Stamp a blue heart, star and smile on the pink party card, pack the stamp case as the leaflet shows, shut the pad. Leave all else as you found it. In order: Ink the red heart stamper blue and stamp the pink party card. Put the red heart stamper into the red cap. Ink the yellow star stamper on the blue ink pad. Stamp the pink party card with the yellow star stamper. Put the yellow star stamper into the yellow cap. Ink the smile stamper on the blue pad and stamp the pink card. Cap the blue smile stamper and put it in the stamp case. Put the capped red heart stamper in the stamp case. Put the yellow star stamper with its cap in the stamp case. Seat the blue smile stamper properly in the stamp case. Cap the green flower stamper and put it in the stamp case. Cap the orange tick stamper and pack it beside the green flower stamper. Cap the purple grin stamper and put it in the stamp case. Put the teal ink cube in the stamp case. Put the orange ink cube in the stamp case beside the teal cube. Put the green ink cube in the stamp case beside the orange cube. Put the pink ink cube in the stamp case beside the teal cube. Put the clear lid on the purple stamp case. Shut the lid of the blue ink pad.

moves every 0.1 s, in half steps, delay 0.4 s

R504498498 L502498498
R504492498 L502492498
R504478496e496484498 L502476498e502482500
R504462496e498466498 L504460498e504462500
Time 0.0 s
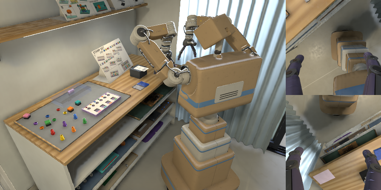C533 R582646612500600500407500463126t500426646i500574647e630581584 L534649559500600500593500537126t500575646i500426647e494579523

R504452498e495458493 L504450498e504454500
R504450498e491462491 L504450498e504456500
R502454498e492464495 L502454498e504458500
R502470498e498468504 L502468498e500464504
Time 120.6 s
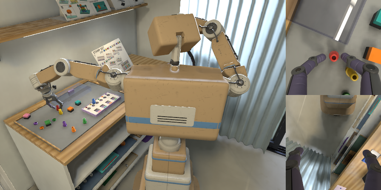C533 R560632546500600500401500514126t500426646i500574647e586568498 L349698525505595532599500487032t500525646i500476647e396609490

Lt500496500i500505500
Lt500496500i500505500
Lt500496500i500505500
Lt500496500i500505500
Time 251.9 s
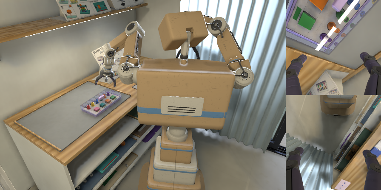C533 R572632564500600500401500513126t500426646i500574647e598568516 L427679567476593528404481479120t500568646i500432647e487578544

L503498506511466491500t500503500i500497500
L503498506511466491500e500500500
L505500509509470493500
L505506511507480495500
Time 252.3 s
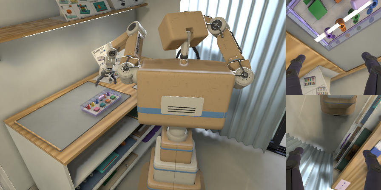C533 R572632564500600500401500513126t500426646i500574647e598568516 L428679570474592529412490453126t500572646i500428647e489579544

L507510513
L505506509
hold
hold
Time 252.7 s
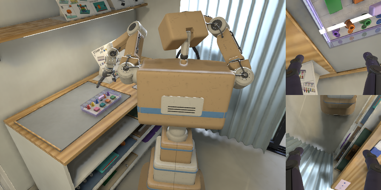C533 R572632564500600500401500513126t500426646i500574647e598568516 L429680572473592529425499434126t500574646i500426647e490579544

hold
hold
hold
B503496501
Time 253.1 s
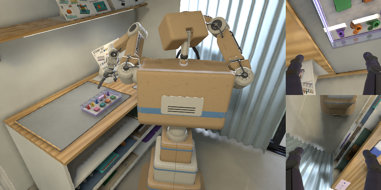C533 R572632564500600500401500513126t500426646i500574647e598568516 L429681574473592530426500433126t500574646i500426647e490580545

B508488503
B513480506
B518472509
B523465510
L500498498500498500500 B528458512
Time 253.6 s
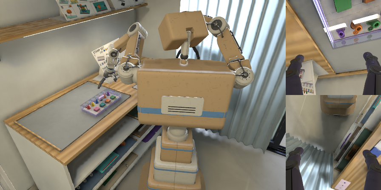C533 R574632566500600500401501513126t500426646i500574647e600568517 L432681575473592530427500432126t500574646i500426647e492580546

B532453514
L502496498 B534449515
B536446515
B537444516
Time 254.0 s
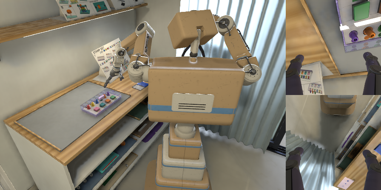C533 R589632576500600500400500509126t500426646i500574647e615568527 L446681580472592528429500429126t500574646i500426647e506581552

B538444516
B538444516
B535448515
B533451514
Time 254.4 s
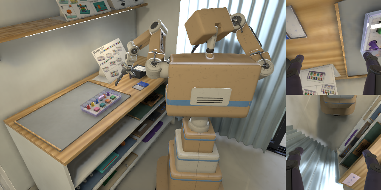C533 R607632589500600500400500505126t500426646i500574647e637568542 L464681586470592527432500426126t500574646i500426647e527580562

B530455513
B525461511
B521467509
B516476507
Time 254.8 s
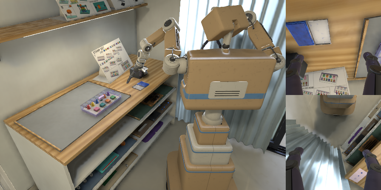C533 R626632604500600500400500500126t500426646i500574647e658568559 L484681595469592526436500423126t500574646i500426647e547580574

B511483505
B505492502
hold
hold
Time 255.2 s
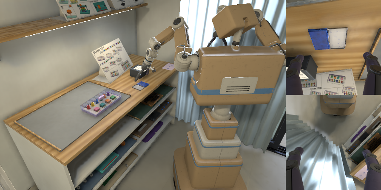C533 R638632614500600500400500498126t500426646i500574647e671568570 L496681601468592525438500421126t500574646i500426647e560580582

hold
hold
hold
hold
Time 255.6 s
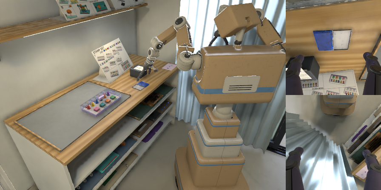C533 R639632615500600500400500497126t500426646i500574647e673568571 L497681602468592525439500421126t500574646i500426647e562580583

hold
L496514504
L489532509
L485544512
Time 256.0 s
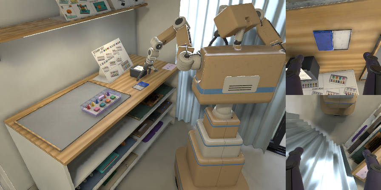C533 R639632615500600500400500497126t500426646i500574647e673568571 L497681602468592525439500421126t500574646i500426647e562580583

L482550514
L482550514
L485548512502500502500
L491538507e490550515
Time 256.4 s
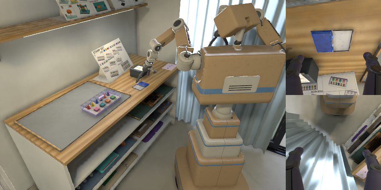C533 R639632615500600500400500497126t500426646i500574647e673568571 L494689604468592524439500421126t500574646i500426647e558586586

L498530502e501544512
L500526500e501536508
L502522498e497528506
L502510498e500518504
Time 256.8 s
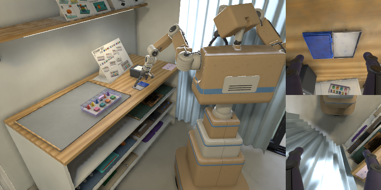C533 R639632615500600500400500497126t500426646i500574647e673568571 L491700607468591525439500421126t500574646i500426647e554596589

hold
hold
Lt500495500i500506500
Lt500494501i500503501
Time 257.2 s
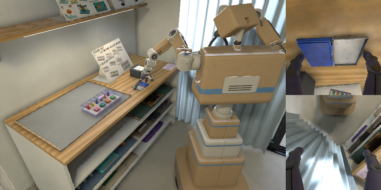C533 R639632615500600500400500497126t500426646i500574647e673568571 L491704607468591525439500421126t500574646i500426647e555602590

Lt500495502i500509503
Lt500491503i500515504
Lt500490503i500516504
Li500515503
hold
L502498498494500503500
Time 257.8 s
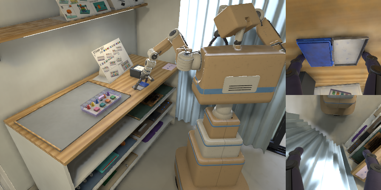C533 R639632615500600500400500497126t500426646i500574647e673568571 L491704607468591525439500421124t500570647i500430648e555602590

L502492500487500509500
L504488502482500514500t500493501i500514503
L506486503480500516500
L508486505478500518500
L508488505478500518500t500493501i500515503
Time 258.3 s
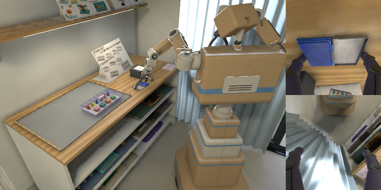C533 R639632615500600500400500497126t500426646i500574647e672568571 L491703607465591522438495421119t500568648i500432648e557602591

L508490505478498518500
L508490505478498518500t500494501i500514502
L508492505478500518500t500496501i500511502
L508494505478500516500t500498500i500509501
